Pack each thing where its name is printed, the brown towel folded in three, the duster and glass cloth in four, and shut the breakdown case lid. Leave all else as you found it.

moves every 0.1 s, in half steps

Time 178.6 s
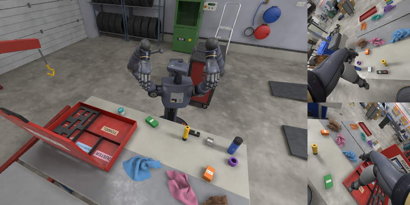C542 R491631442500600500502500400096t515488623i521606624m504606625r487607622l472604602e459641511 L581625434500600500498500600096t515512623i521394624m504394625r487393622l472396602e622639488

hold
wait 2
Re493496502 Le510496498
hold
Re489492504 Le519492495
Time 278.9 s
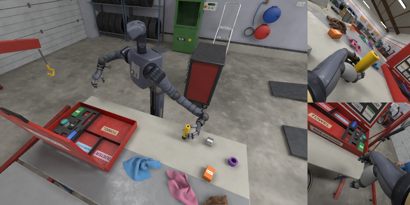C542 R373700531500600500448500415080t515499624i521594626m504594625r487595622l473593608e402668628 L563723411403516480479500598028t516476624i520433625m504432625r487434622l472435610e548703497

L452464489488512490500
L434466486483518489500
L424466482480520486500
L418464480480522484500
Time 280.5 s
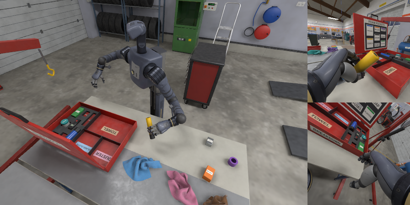C542 R373700531500600500448500415080t515499624i521594626m504594625r487595622l473593608e402668628 L494701404422561516551547572028t515476624i520434625m504432625r487434622l472435610e543709486

L413496512480522484500
L413496512480522484500e503504464
L413498512478522482500e535488456
L413498512480522484500e545480444
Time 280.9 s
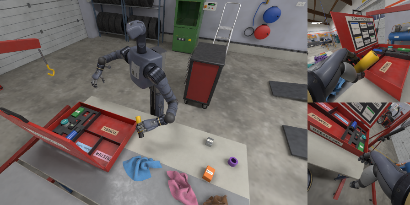C542 R372700531500600500448500415080t515499624i521594626m504594625r487595622l473593608e402668628 L474701407434573518569549554028t515476624i520434625m504432625r487434622l472435610e545710478

L413498515480522484500e522490435
L412498516480522484500
L410500520480522484500
L409498527480520484500
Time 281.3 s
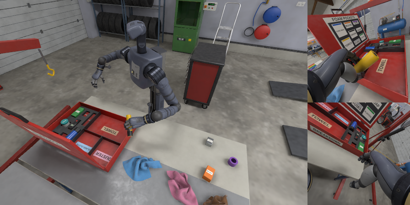C542 R373700531500600500448500415080t515499624i521594626m504594625r487595622l473593608e402668628 L456702410447583516582546533028t515476624i520434625m504432625r487434622l472435610e546709463

L410498532480520484500
L409498537480520486500e447510429
L407498538481522485500e433510430
L406498540481522485500e423506430
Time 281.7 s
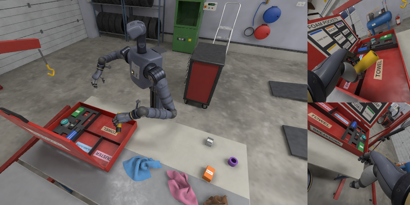C542 R373700531500600500448500415080t515499624i521594626m504594625r487595622l473593608e402668628 L439702417458590511590540515028t515476624i520434625m504432625r487434622l472435610e535711447

L407500538480520484500e415502434
L409500540481520485500e403500442
L408498541481520485500e394496450
L406498543481520485500e389490459
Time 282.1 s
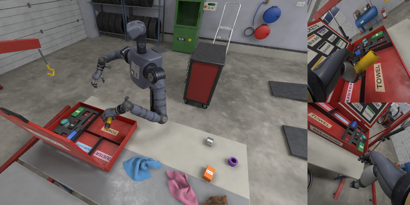C542 R373700531500600500448500415080t515499624i521594626m504594625r487595622l473593608e402668628 L416702426472596502596528493028t515476624i520434625m504432625r487434622l472435610e514711434

L406500543481520485500e389486472
L409504542483518486500
L413506548486516489500
L414508552488514490500
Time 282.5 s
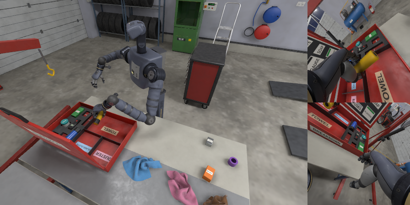C542 R372700531500600500448500415080t515499624i521594626m504594625r487595622l473593608e402668628 L399703434482598493596516478028t515476624i520434625m504432625r487434622l472435610e491707430

L416510553489514491500
L418512554491512492500e420470497
L418514554491510492500e428454478
L420514551491510492500e430442469
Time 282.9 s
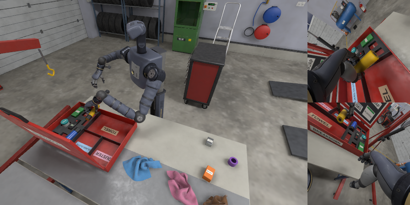C542 R373700531500600500448500415080t515499624i521594626m504594625r487595622l473593608e402668628 L379706447489598485594506467028t515476624i520434625m504432625r487434622l472435610e473700429

L427518546494510495500e436442477
L439526538495508496500e450460495
L453534529497504497500
L466542519t498480495r500505498
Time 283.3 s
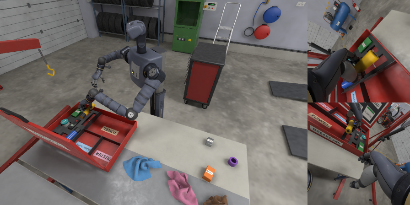C542 R372700531500600500448500415080t515499624i521594626m504594625r487595622l473593608e402668628 L366711455492598481592500461028t515476624i520434625m504432625r487434622l472435610e461691428

L477544512
L484542507
L487534507
L492522504
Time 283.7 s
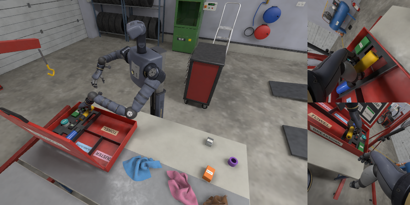C542 R373700531500600500448500415080t515499624i521594626m504594625r487595622l473593608e402668628 L361721457492598481592500461028t515476624i520434625m504432625r487435621l472435610e460693432

L496510502
L499504502
hold
hold
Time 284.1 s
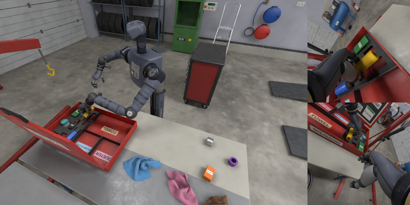C542 R373700531500600500448500415080t515499624i521594626m504594625r487595622l473593608e402668628 L360723458492598481592500461028t515476624i520434625m504432625r487435621l472435610e460693433

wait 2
L500500500500502500500
L500504500499502502500
L500512497497502500500
L500518497497504500500
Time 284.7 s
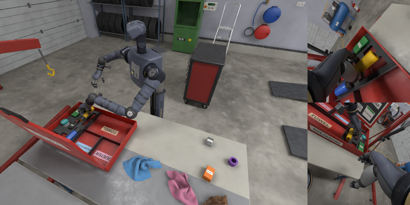C542 R373700531500600500448500415080t515499624i521594626m504594625r487595622l473593608e402668628 L360724458491598481592501461028t515476624i520434625m504432625r487435621l472435610e460694433

L498520499496504502500
L498522499496504502500
L500524500
L502522501
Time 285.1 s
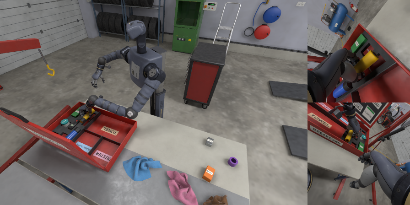C542 R373700531500600500448500415080t515499624i521594626m504594625r487595622l473593608e402668628 L360728457490597478591500458028t515476624i520434625m504432625r487435621l472435610e461695433

L500520500
L500516500
L500510500
L500504500
